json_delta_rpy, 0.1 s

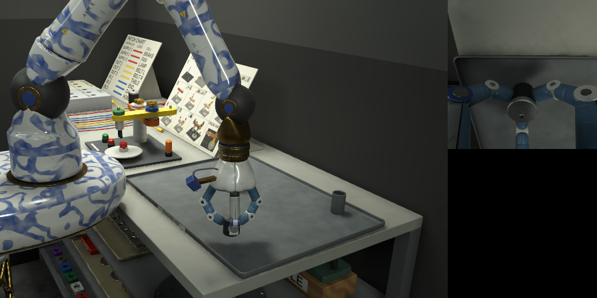R 357 -259 45, 0 -1 -100, 43 90 -1, 28, tips 0 -22 131, 20 11 131, -19 11 131. Base. Camera -82 -987 499, 47 82 -32, 87 -49 3

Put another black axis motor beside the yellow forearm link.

{"arm": {"position": {"x": 5.4, "y": 25.4, "z": 7.4}, "grip": 0.09}}
